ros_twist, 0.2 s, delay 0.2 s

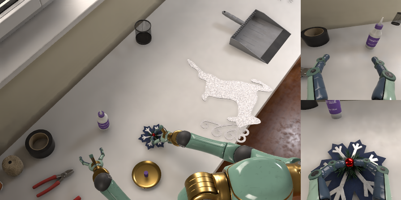R 437 285 14, 49 70 -52, 82 -58 -1, 11, tips 0 -13 84, 0 9 85. L 338 540 102, 87 29 -39, 31 -95 1, 74, tips 0 43 96, 0 -43 97. Camera -356 345 1516, 54 -4 -84, -12 -99 -3

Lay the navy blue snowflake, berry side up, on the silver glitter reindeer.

right_twist: {linear: {x: 0.066, y: -0.149, z: 0.083}, angular: {x: 0.04, y: -0.01, z: -0.26}}
right_gripper: {position: 0.000}
right_thumb: {thumb_x: 0.000, thumb_y: 0.000, thumb_z: 0.000}
right_index: {index_x: 0.000, index_y: 0.000, index_z: 0.000}
left_twist: {linear: {x: 0.000, y: 0.000, z: 0.000}, angular: {x: 0.00, y: 0.00, z: 0.00}}
left_gripper: {position: 0.075}
left_thumb: {thumb_x: 0.000, thumb_y: 0.000, thumb_z: 0.000}
left_index: {index_x: 0.000, index_y: 0.000, index_z: 0.000}
